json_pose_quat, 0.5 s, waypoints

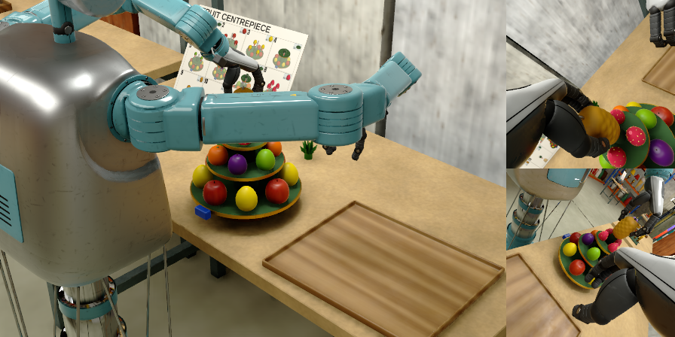R 483 -310 1082, -1 0 -100, -21 98 0, 42, tips 15 18 124, 21 75 126, 4 75 125. L 443 -54 1138, 0 0 -100, -98 18 0, 48, tips 15 -16 124, 21 -79 125, 4 -78 125. Base. Camera -697 -1176 1897, 62 60 -51, 69 -73 -2
{"right": {"position": [0.483, -0.310, 1.082], "rotation": [0.003, 0.104, -0.995, -0.001], "gripper": 0.042, "thumb": [0.015, 0.018, 0.124], "index": [0.021, 0.075, 0.126], "middle": [0.004, 0.075, 0.125]}, "left": {"position": [0.443, -0.054, 1.138], "rotation": [0.001, 0.641, -0.768, -0.001], "gripper": 0.048, "thumb": [0.015, -0.016, 0.124], "index": [0.021, -0.079, 0.125], "middle": [0.004, -0.078, 0.125]}, "base": [0.000, 0.000, 0.000]}

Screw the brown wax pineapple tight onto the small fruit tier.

{"right": {"position": [0.483, -0.310, 1.083], "thumb": [0.015, 0.017, 0.124]}, "left": {"position": [0.443, -0.055, 1.139], "rotation": [-0.002, 0.334, -0.942, -0.001], "gripper": 0.033, "thumb": [0.015, -0.023, 0.123], "index": [0.021, -0.074, 0.125], "middle": [0.004, -0.076, 0.125]}, "base": [0.000, 0.001, 0.000]}
